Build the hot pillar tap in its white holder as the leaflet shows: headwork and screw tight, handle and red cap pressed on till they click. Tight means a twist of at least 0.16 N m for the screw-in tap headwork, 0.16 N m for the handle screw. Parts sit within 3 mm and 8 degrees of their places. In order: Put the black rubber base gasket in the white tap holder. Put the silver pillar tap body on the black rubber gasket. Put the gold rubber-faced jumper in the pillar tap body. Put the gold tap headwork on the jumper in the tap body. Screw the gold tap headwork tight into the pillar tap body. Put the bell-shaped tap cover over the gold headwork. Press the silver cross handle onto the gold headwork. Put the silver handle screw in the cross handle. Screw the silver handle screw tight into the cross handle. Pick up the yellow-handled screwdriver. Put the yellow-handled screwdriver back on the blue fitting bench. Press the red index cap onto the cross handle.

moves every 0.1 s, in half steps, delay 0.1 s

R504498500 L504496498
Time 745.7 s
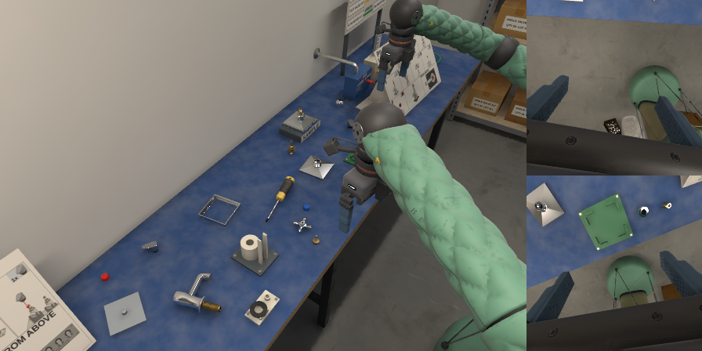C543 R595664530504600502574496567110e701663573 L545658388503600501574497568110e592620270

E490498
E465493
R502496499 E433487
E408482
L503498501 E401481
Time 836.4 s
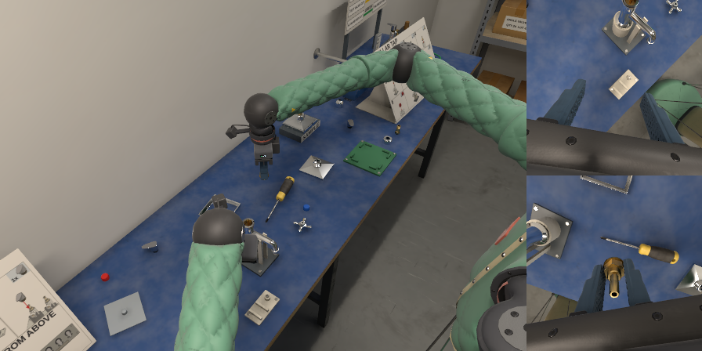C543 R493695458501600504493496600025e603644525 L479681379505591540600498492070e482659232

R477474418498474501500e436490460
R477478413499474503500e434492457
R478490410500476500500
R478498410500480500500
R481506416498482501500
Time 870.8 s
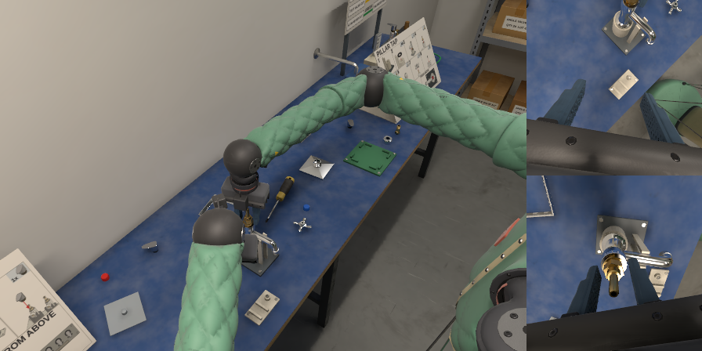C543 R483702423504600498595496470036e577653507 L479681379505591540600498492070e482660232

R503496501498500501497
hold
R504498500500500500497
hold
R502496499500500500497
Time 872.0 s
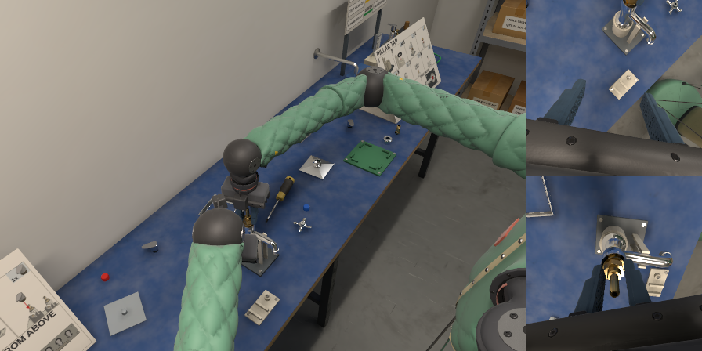C543 R483702423504600497595496470025e578653507 L479681379505591540600498492070e482660232

R503496501
hold
hold
R503496501500504500500
R503496501500530500500
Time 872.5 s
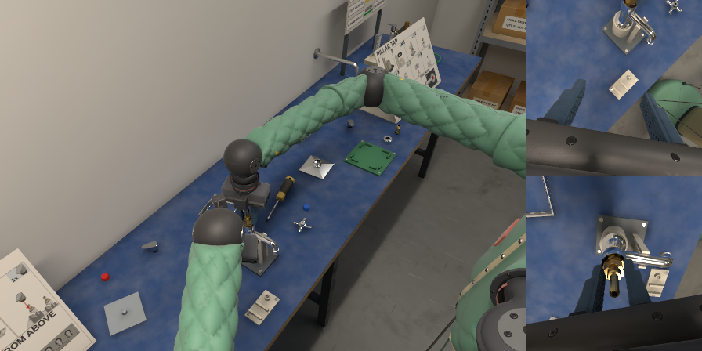C543 R483702423503600497595496469025e578653507 L479681379505591540600498492070e482660232

R502496499500562500500
R502496499500580500500
R504496500500582500500
R504496500500582500500
R504496500500582500500
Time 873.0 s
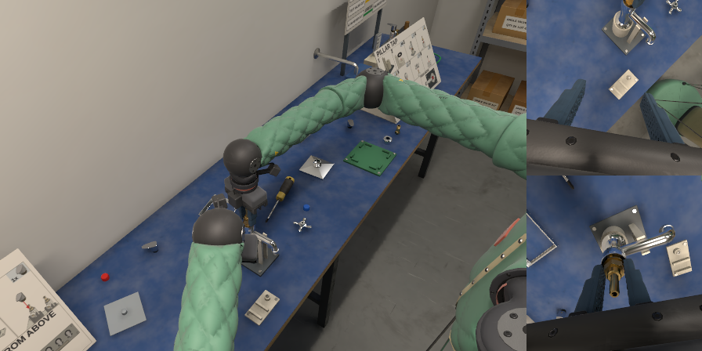C543 R483702423502600496562496421025e578654507 L479681379505591540600498492070e482660232

R502496499500580500500
R502496499500582500500
R503496501500584500500
R504496500500582500500
R504496500500582500500
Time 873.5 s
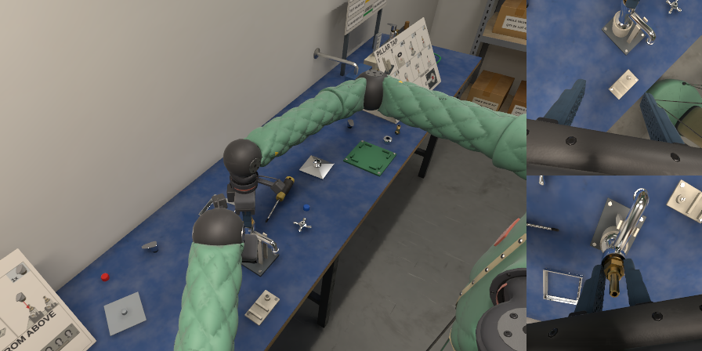C543 R483702423498600496492496400025e578656507 L479681379505591540600498492070e482660232

R503496501500582500500
R503496501500582500500
R503496501500584500500
R503496501500582500500
R503496501500582500500
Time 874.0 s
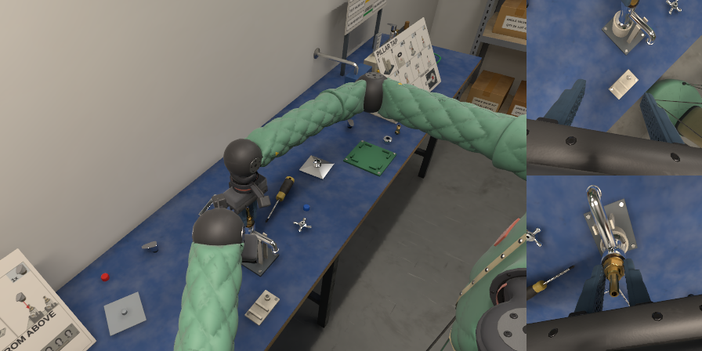C543 R483702423496600498432496427025e578658507 L479681379505591540600498492070e482660232

R503496501500582500500
R504496500500582500500
R504496500500582500500
R504496500500584500500
R503496501500578500500
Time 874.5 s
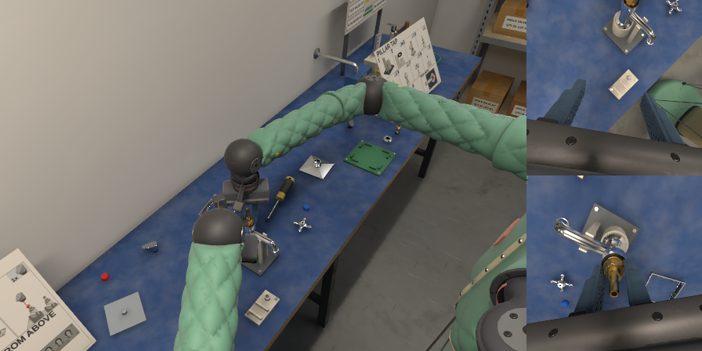C543 R483703423495600501400495500025e578660507 L479681379505591540600498492070e482660232

R502496499500552500500
R502496499500520500500
hold
hold
R503496501500500500514
hold
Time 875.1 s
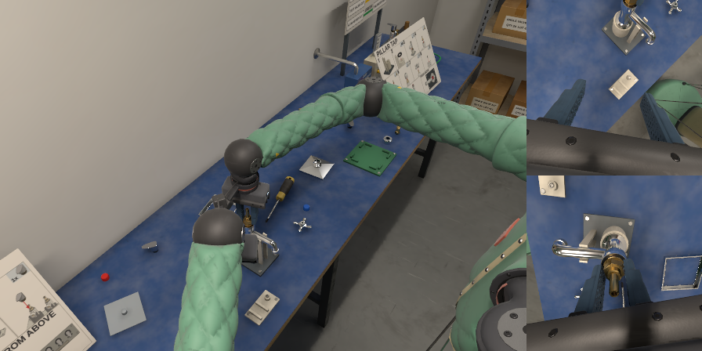C543 R483703423496600502405495531025e578662507 L479681379505591540600498492070e482660232

hold
hold
hold
hold
R504498500500482500500
R504498500500446500500
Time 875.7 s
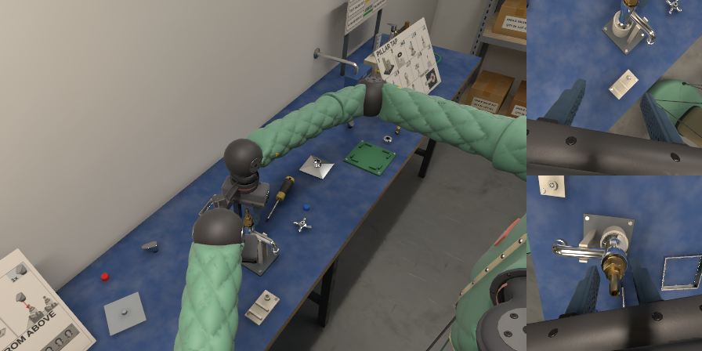C543 R483702423496600502405496530039e578661507 L479681379505591540600498492070e482660232

R503498501500418500500
R502496499500408500500
R502496499500408500500
R504496500499406503500
R504496500499406503500
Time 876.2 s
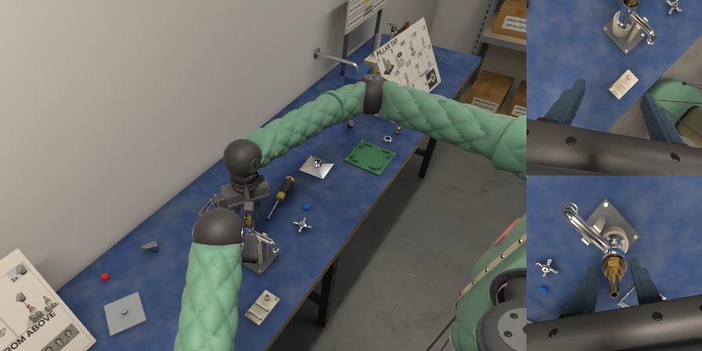C543 R483703423496600499410496456039e578660507 L479681379505591540600498492070e482660232

R503496501500406500500
R503496501500406500500
R503498501500406500500
R503498501500406500500
R503496501500406500500
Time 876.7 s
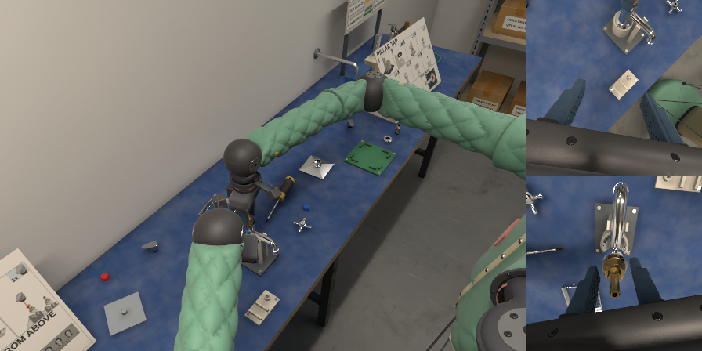C543 R483703423498600496474495403039e578658507 L479681379505591540600498492070e482660232

R503496501501404502500
R504496500501406502500
R504498498500406500500
R502498499500408500500
R503496501500404500500
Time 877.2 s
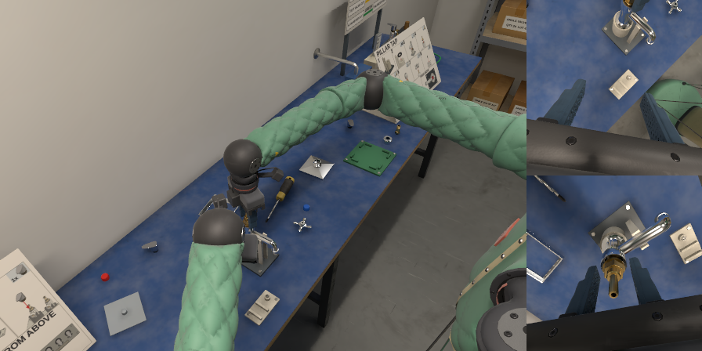C543 R483703423502600496557496418039e578656507 L480681379505591540600498492070e482660232

R503496501500404500500
R503496501500416500500
R503498501500450500500
hold
hold
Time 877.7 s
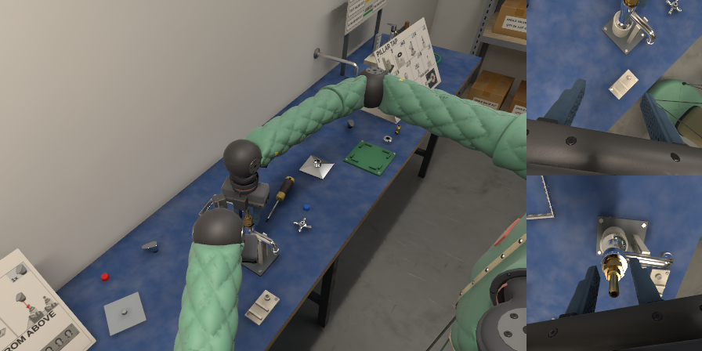C543 R483703424504600498595496469039e577654507 L479681379505591540600498492070e482660232

R504496500
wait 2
R502496499498500501497
hold
R503498501500500500500
R503498501500500500497
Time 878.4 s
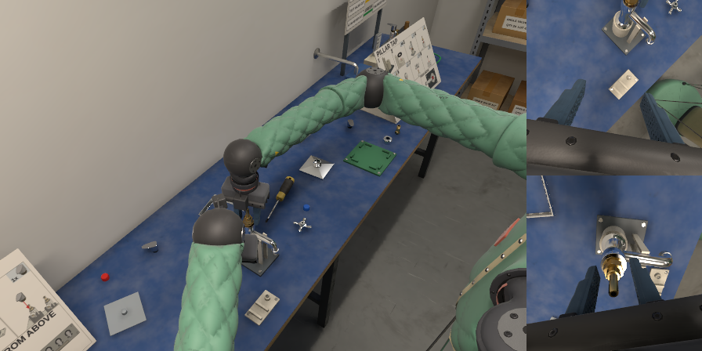C543 R483702423504600497595496469039e578654507 L479681379505591540600498492070e482660232

hold
R504496500500500500497
hold
R503496501500500500497
hold
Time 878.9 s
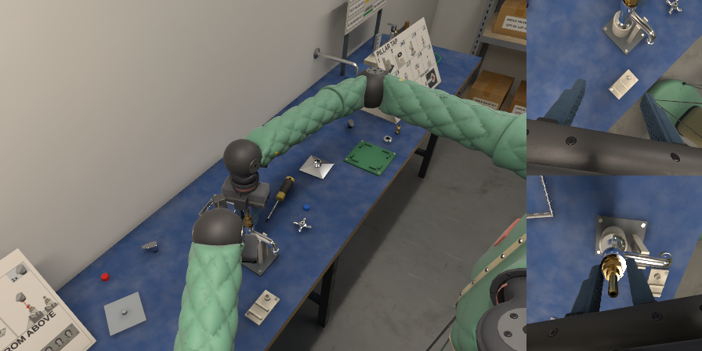C543 R483703423504600497595495469030e578654507 L479681379505591540600498492070e482660232

R503498501500500500497
hold
R504498500501500502497
hold
R502498499500500500500
